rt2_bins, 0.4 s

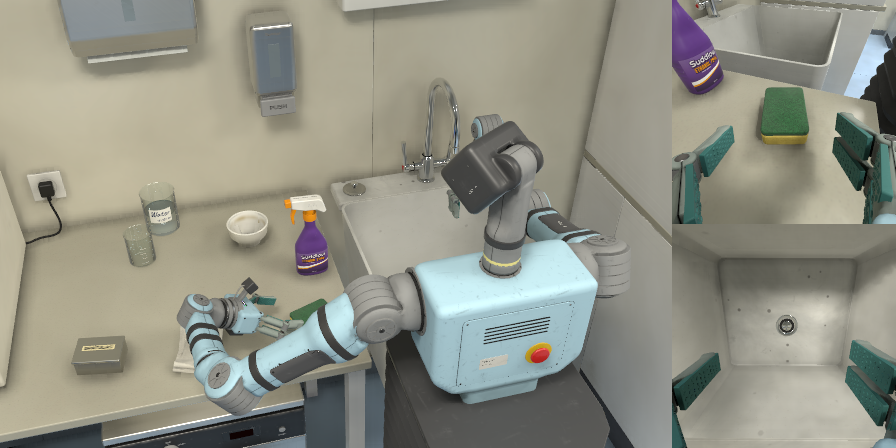R 553 -212 984, 0 0 -100, 0 100 0, 120. L 375 321 917, 29 -82 -50, -94 -34 0, 100. Camera -833 472 2077, 78 -18 -60, -24 -97 -2

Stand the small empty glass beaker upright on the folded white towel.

0 128 128 128 128 128 128 0 129 124 122 129 129 127 54
